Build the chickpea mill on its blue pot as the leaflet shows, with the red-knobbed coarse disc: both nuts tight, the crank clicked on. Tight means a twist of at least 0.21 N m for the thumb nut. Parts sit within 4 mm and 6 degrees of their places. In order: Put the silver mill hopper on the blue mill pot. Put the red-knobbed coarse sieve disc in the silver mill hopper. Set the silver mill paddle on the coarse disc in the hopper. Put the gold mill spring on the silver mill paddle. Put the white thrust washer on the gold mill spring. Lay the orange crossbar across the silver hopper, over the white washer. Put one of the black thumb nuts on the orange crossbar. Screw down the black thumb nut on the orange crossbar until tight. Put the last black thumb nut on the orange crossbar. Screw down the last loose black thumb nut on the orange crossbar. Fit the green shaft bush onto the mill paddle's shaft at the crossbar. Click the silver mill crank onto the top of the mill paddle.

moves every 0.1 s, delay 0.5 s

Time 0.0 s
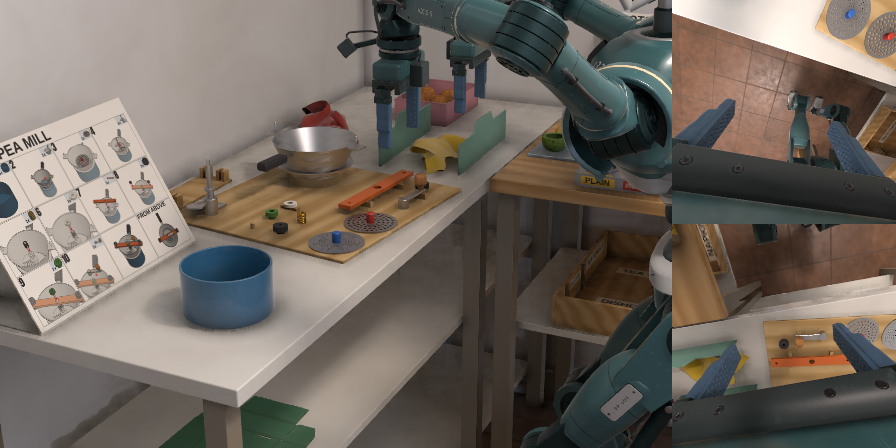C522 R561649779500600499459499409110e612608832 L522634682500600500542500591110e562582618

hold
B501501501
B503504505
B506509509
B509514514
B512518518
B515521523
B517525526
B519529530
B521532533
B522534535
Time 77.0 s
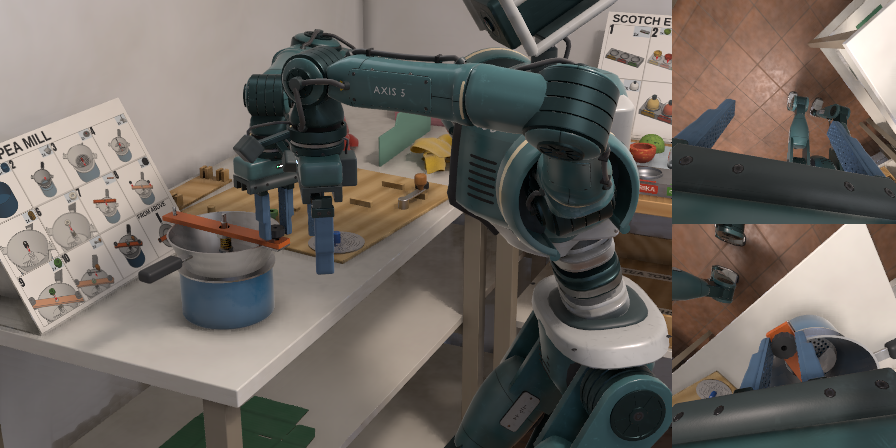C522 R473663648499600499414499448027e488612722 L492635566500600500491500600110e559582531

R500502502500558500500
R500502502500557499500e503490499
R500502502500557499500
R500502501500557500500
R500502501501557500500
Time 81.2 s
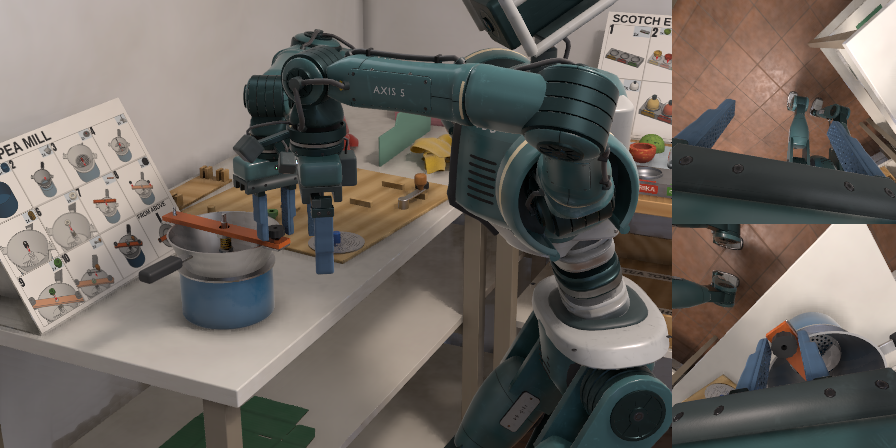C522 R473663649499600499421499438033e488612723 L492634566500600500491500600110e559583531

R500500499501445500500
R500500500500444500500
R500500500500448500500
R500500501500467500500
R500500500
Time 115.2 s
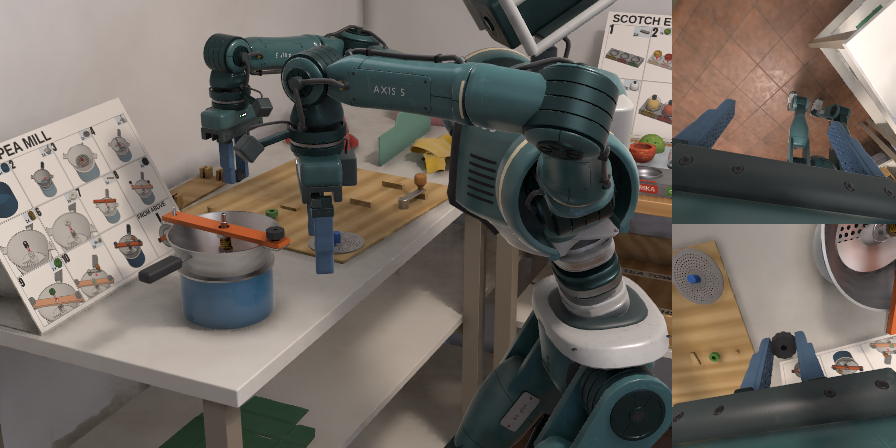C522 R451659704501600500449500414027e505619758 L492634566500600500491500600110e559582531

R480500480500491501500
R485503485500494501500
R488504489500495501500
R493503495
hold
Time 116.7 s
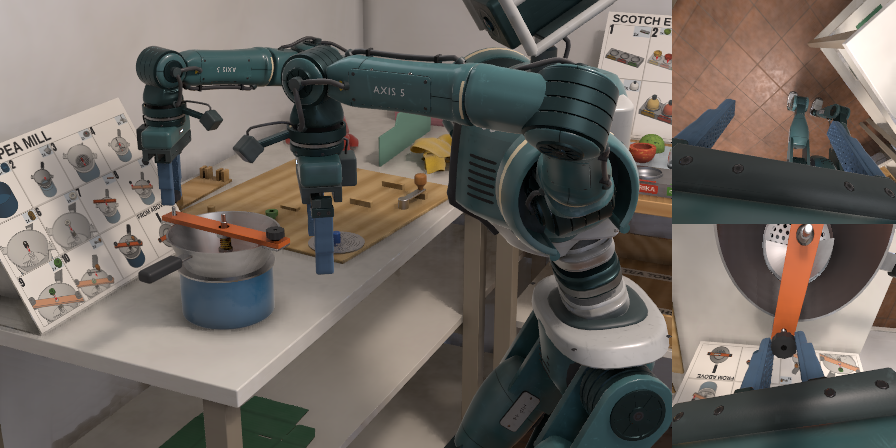C522 R430658678500600499484499401027e487616724 L492634566500600500491500600110e559582531

R501502500500481500500
R501501500500482500500
R500500499500489500500
hold
hold
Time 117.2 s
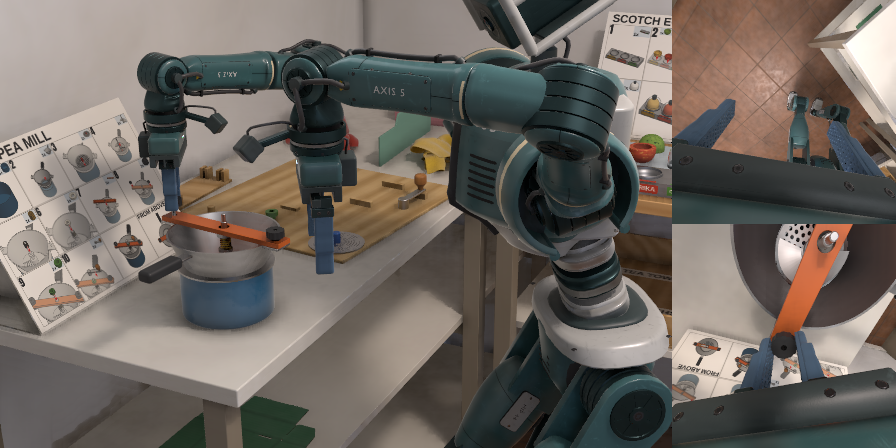C522 R430661678500600499506499400027e487618725 L492634566500600500491500600110e559582531

R501500500
hold
hold
R500502500
R500504500
R500505500
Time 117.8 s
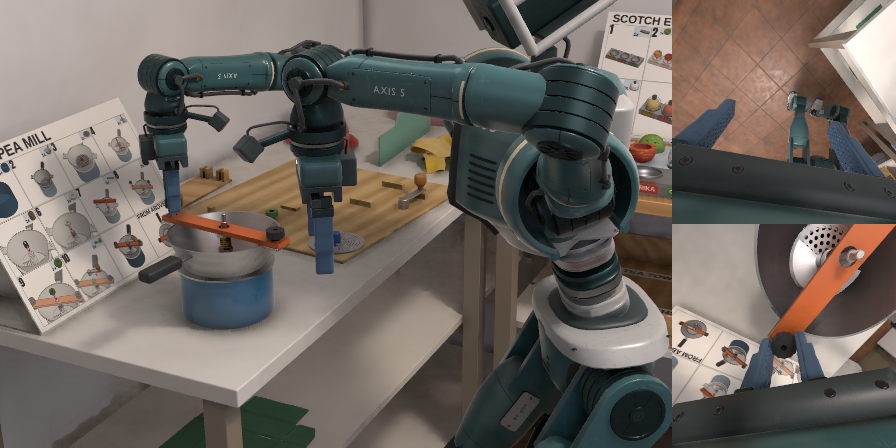C522 R430661678500600499526499404027e487618725 L492634566500600500491500600110e559582531

R500504500500503500500
R500502500500523499500
R500502500500544499500
R500502500500554500500
R500502500500556500500
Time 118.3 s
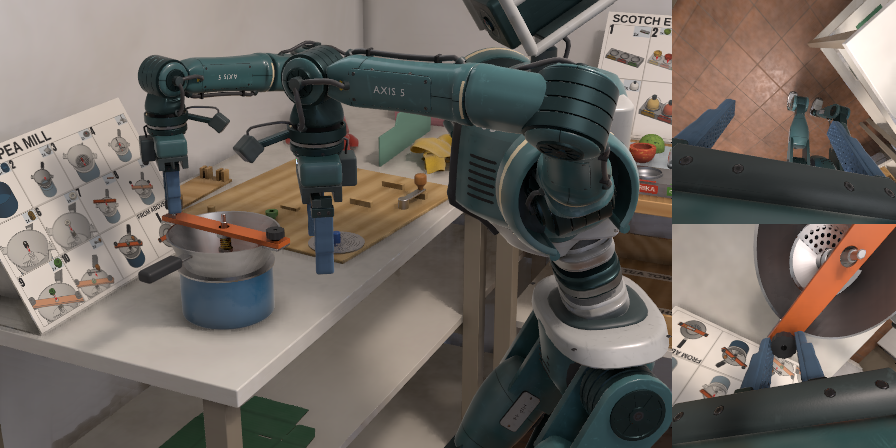C522 R430662678500600499526499403027e487619725 L492634566500600500491500600110e559582531

R500502500500557500500e502497502
R500502500500557500500
R500502500500557500500
R500502500500557500500
R500502500500556500500
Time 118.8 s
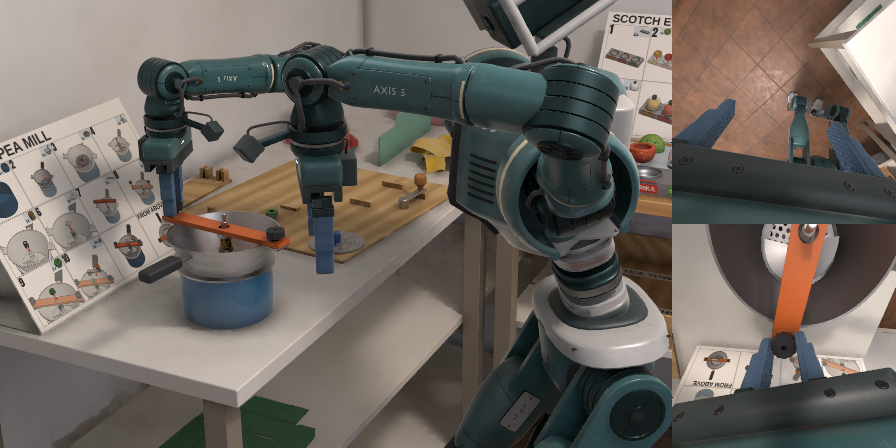C522 R430663678500600499474499404027e487619725 L493634566500600500491500600110e559582531

R500502500500557500500
R500502500500557500500
R500502500500557500500
R500502500500557500500
R500502500500557500500
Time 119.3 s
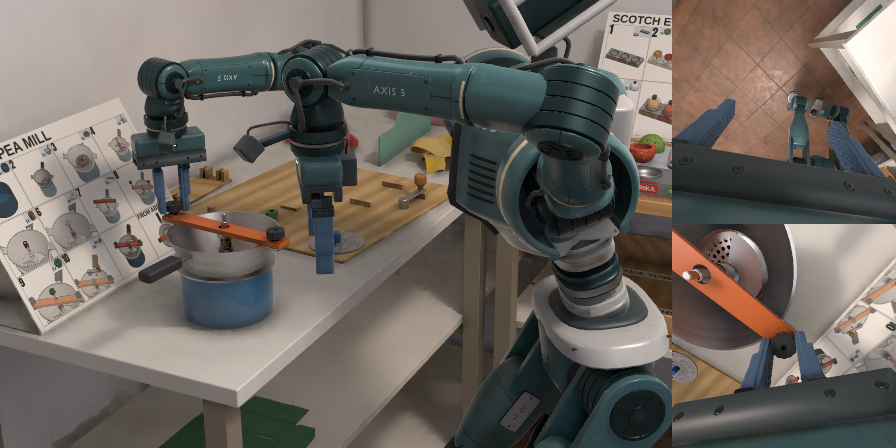C522 R430663678499600500403499474027e487618725 L493634566500600500491500600110e559582531

R500502500500557500500
R500502500500556500500
R500502500500557500500
R500502500500557500500
R500502500500556500500e501496501
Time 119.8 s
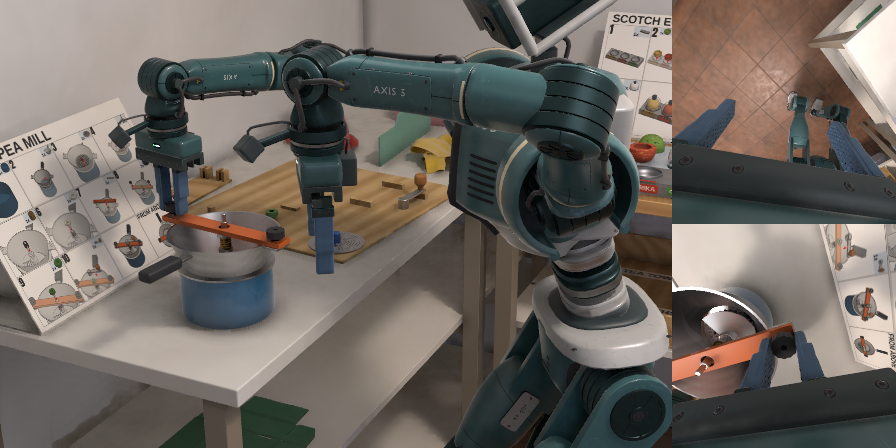C522 R430663678499600500429499571027e487618725 L493634566500600500491500600110e559582531

R500502500500557500500
R500502500500558500500
R500502500500557500500
R500502500500556500500
R500501500500557500500
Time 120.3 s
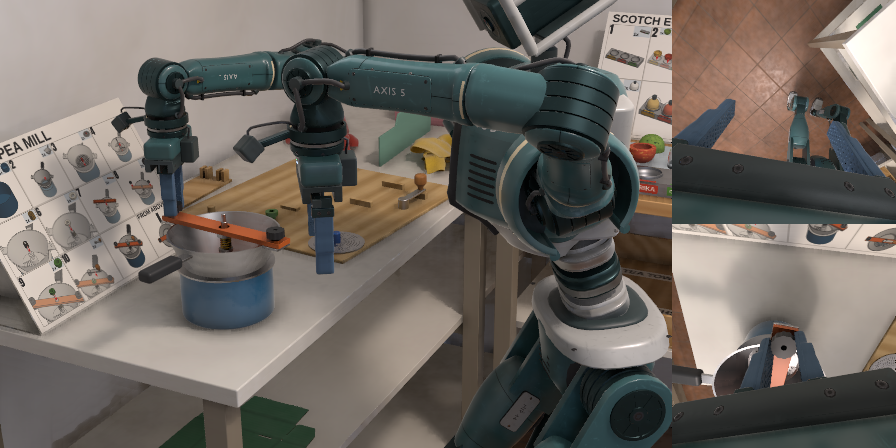C522 R430663678500600501526499597027e487617726 L493634566500600500491500600110e559582531

R500502500500557500500
R500502500500553500514
R500502500500533500507
R500501500500513500500
hold
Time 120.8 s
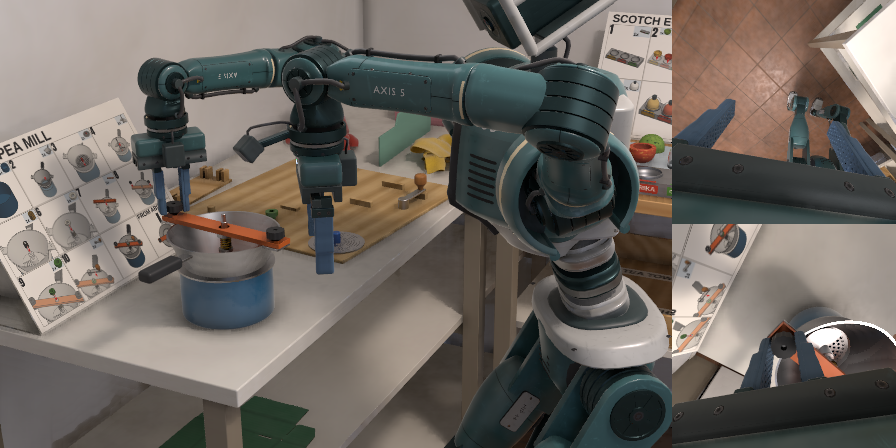C522 R430663678501600500596499526027e488616726 L492634566500600500491500600110e559582531

hold
hold
R499499500500476500500
R499499500500453500500
R500500500500445500500
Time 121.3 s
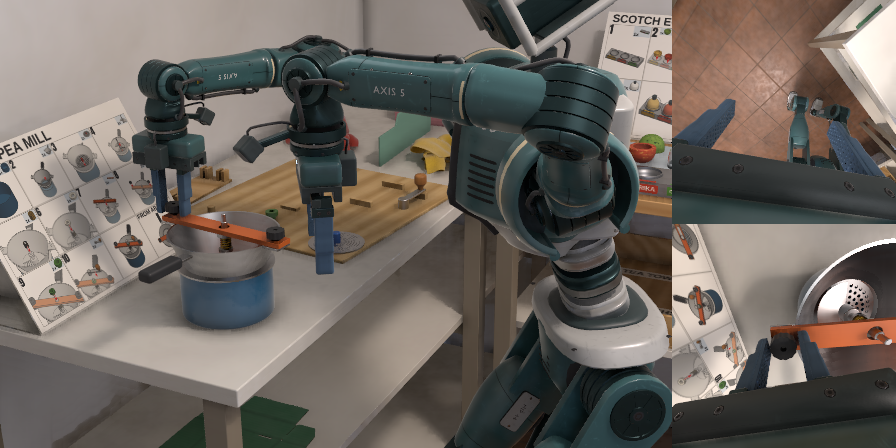C522 R430664678501600500590499456034e488615726 L492635566500600500491500600110e559582531

R500500500500444500500
R500500500500444500500
R500500500500443501500
R500500500500443501500
R500500501500444500500
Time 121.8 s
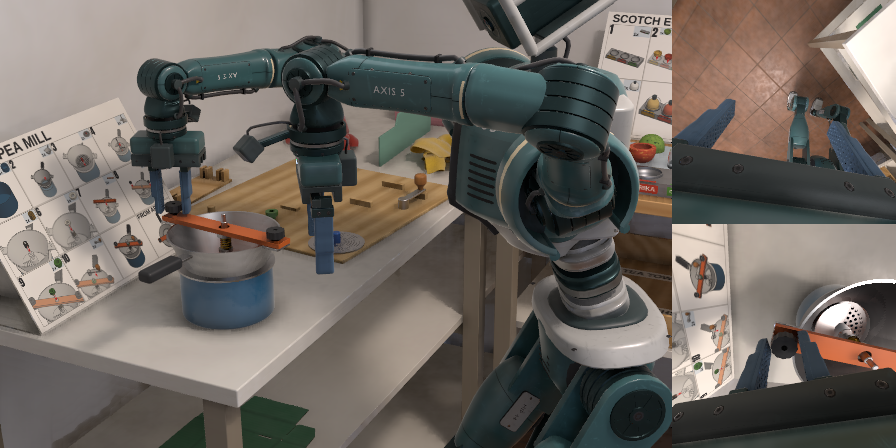C522 R430663678501600500600499499034e488616725 L492634566500600500491500600110e559582531

R500500500500443500500
R500500500500444500500
R500500500500444500500
R500500500500444500500
R500500500500444500500
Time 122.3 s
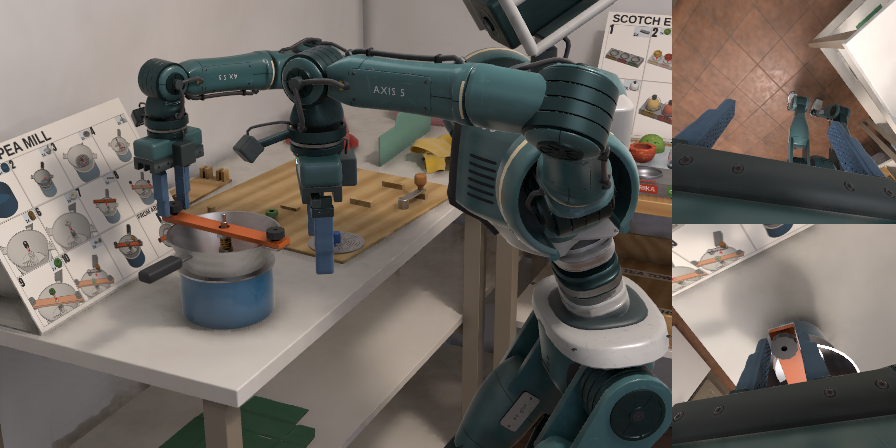C522 R430663678500600501551499586034e488617726 L492634566500600500491500600110e559582531

R500500500500444500500
R500500500500444500500
R500500500500444500500
R500500500500444500500
R500500500500444500500
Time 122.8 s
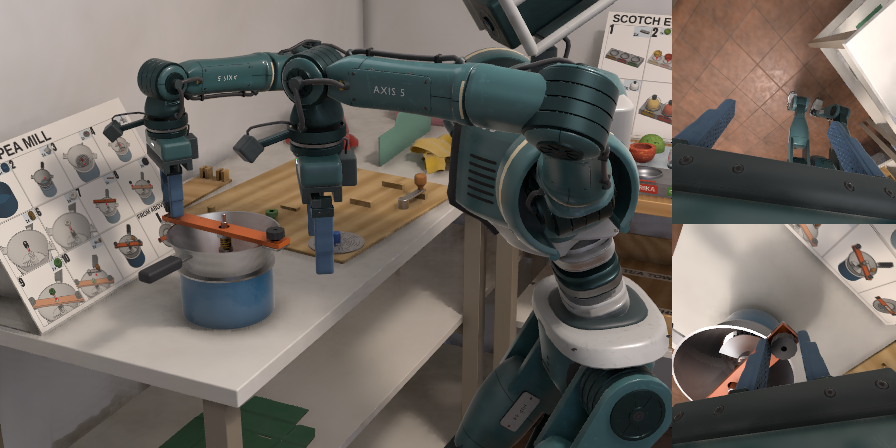C522 R430663678499600500452499588034e487618726 L492634566500600500491500600110e559582531

R500500500500444500500
R500499500500444500500
R500499500500444500500
R500500500500443500500
R500500500500444500500
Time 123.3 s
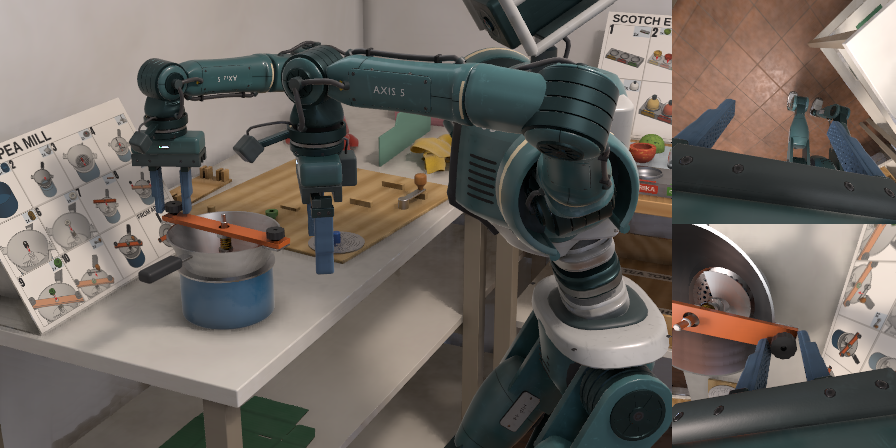C522 R430663678499600500400499502034e487618725 L492634566500600500491500600110e559582531

R500500500500444500500
R500499500500444500500
R500499500500448500500
R500499500500467500500
hold
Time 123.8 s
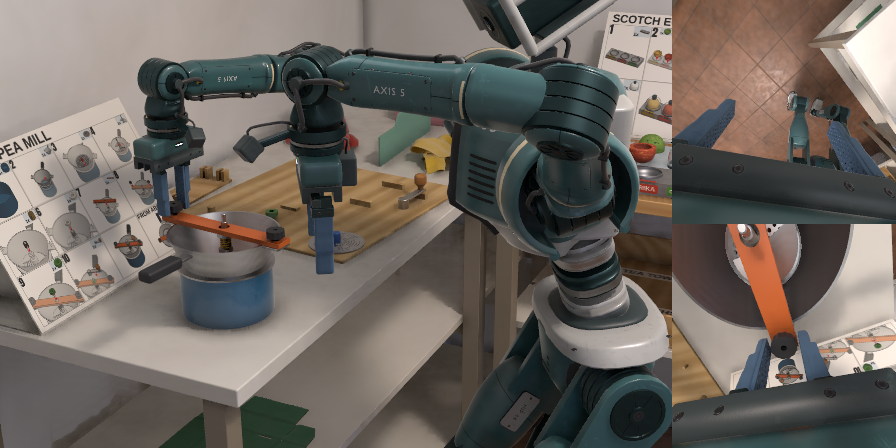C522 R430663678500600499448499414034e487619725 L492634566500600500491500600110e559582531

R500500500500498500500
R500500500500500500467
hold
hold
hold
